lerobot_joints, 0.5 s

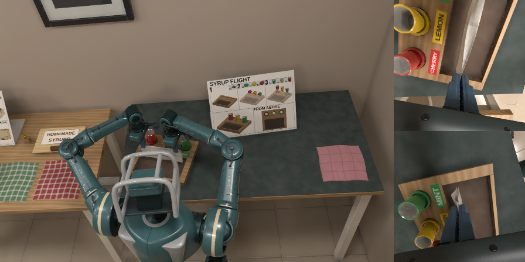R joints 109 2 -88 75 -71 97 -13, 438 61 148, -1 0 -100, -100 4 1, 2. L joints 114 48 -95 101 109 -100 -38, 441 220 146, -1 0 -100, -100 3 1, 2. Torso joints 253. Base. Camera -579 -416 1547, 62 22 -76, 23 -97 -10
{"right_j1.pos": 109.4, "right_j2.pos": 2.1, "right_j3.pos": -88.2, "right_j4.pos": 75.4, "right_j5.pos": -71.5, "right_j6.pos": 97.4, "right_j7.pos": -13.1, "right_grip.pos": 2, "left_j1.pos": 114.1, "left_j2.pos": 48.0, "left_j3.pos": -94.9, "left_j4.pos": 101.0, "left_j5.pos": 108.6, "left_j6.pos": -99.9, "left_j7.pos": -38.0, "left_grip.pos": 2, "t1.pos": 253.2, "forward.pos": 0.0, "left.pos": 0.0, "turn_left.pos": 0.0}

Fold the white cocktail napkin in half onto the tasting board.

{"right_j1.pos": 109.4, "right_j2.pos": 2.1, "right_j3.pos": -88.2, "right_j4.pos": 75.4, "right_j5.pos": -71.5, "right_j6.pos": 97.4, "right_j7.pos": -13.0, "right_grip.pos": 3, "left_j1.pos": 114.1, "left_j2.pos": 48.1, "left_j3.pos": -94.9, "left_j4.pos": 101.1, "left_j5.pos": 108.7, "left_j6.pos": -99.9, "left_j7.pos": -38.2, "left_grip.pos": 3, "t1.pos": 253.2, "forward.pos": -1.3, "left.pos": 10.4, "turn_left.pos": -0.3}
